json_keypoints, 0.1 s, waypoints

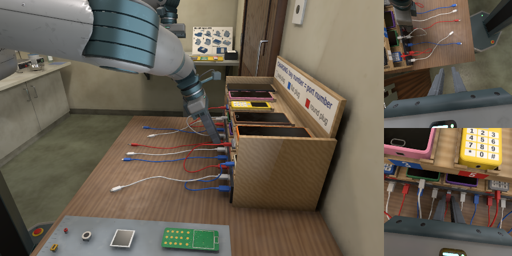R 727 -65 33, 42 -11 -90, -25 -97 0, 15. L 604 229 209, -5 -20 -98, -96 26 0, 24. Camera 524 -717 416, 16 88 -45, 98 -18 0
{"right": {"points": [676.6, -52.1, 141.3, 731.4, -47.8, 33.2, 722.6, -81.6, 33.0]}, "left": {"points": [611.0, 253.5, 326.4, 583.3, 235.0, 209.0, 625.7, 223.4, 209.1]}}

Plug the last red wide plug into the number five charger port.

{"right": {"points": [679.6, -53.3, 139.9, 732.9, -56.3, 32.1, 727.9, -75.7, 32.0]}, "left": {"points": [611.6, 252.8, 326.3, 583.8, 234.4, 208.9, 626.2, 222.9, 208.9]}}
